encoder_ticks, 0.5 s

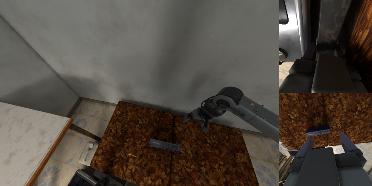R joints 90 50 -96 99 -84 -1 139, 489 -292 811, 0 0 -100, 0 -100 0, 94. L joints -23 -5 16 40 -2 -17 62, 11 257 246, 0 0 -100, 98 -21 0, 60. Torso joints 290. Base. Camera 231 14 1413, 56 11 -82, 19 -98 0
3071,2615,952,3173,1095,2036,3630,94,1792,1994,2227,2506,2028,1853,2752,60,290,0,0,2048

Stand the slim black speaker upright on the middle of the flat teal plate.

3071,2615,952,3173,1095,2036,3630,94,1797,1996,2227,2496,2028,1857,2752,20,290,0,0,2048
